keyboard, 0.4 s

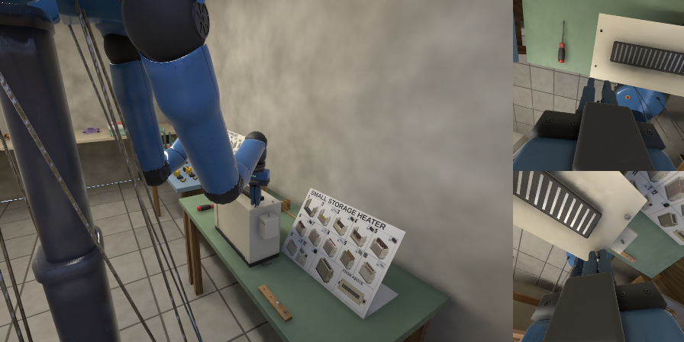R -2 428 912, 0 100 0, 97 0 -25, 8. L -184 370 1156, 12 96 27, 51 17 -84, 17. Base. Camera 708, 0 32 95, 100 0 0

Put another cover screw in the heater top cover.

R> f3 x8
